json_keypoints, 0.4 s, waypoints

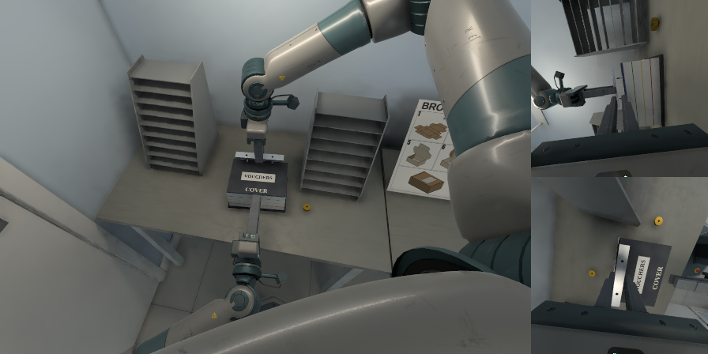R 576 -155 137, 0 0 -100, -92 40 0, 21. L 440 -101 111, 92 -40 0, 0 0 -100, 11. Base. Camera 122 -23 716, 53 -18 -83, -31 -95 0
{"right": {"points": [576.0, -155.2, 256.5, 595.2, -163.1, 136.6, 557.5, -146.7, 136.5]}, "left": {"points": [330.0, -53.1, 110.8, 439.9, -101.4, 95.2, 439.9, -101.3, 126.2]}, "base": [0.0, 0.0, 0.000]}

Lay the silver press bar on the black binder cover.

{"right": {"points": [574.7, -154.6, 256.7, 583.3, -158.0, 136.7, 565.0, -149.8, 136.8]}, "left": {"points": [330.1, -53.2, 110.9, 439.9, -101.4, 95.2, 440.0, -101.3, 126.2]}}
